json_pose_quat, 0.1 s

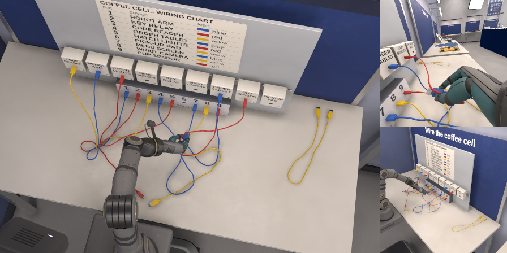R 480 -80 162, 72 -26 -64, -34 -94 0, 4, tips 11 27 105, 13 48 107, 6 38 53. Base. Camera -87 -218 1755, 36 8 -93, 20 -98 0
{"arm": {"position": [0.480, -0.080, 0.162], "rotation": [0.073, 0.892, -0.155, 0.419], "gripper": 0.004, "thumb": [0.011, 0.027, 0.105], "index": [0.013, 0.048, 0.107], "middle": [0.006, 0.038, 0.053]}, "base": [0.000, 0.000, 0.000]}

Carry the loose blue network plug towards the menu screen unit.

{"arm": {"position": [0.481, -0.012, 0.171], "rotation": [0.046, 0.900, -0.099, 0.421], "gripper": 0.000, "thumb": [0.013, 0.041, 0.100], "index": [0.016, 0.034, 0.101]}}
